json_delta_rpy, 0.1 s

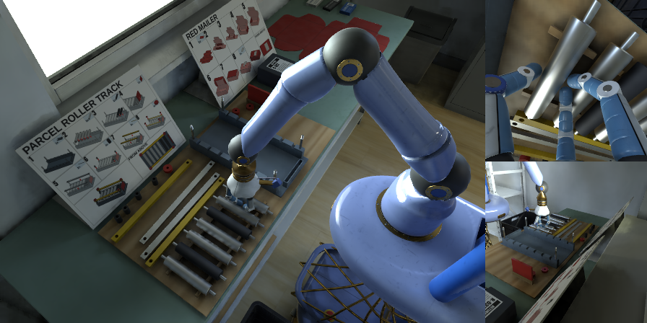R 459 153 32, 0 -1 -100, 0 100 -1, 27, tips 0 -43 147, 10 5 146, -10 5 145. Base. Camera 172 580 900, 34 -50 -79, -83 -56 0

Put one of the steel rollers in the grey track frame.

{"arm": {"position": {"x": -0.6, "y": -0.2, "z": -0.4}, "grip": 0.13, "thumb": {"thumb_x": 0.0, "thumb_y": 1.7, "thumb_z": -0.5}}}
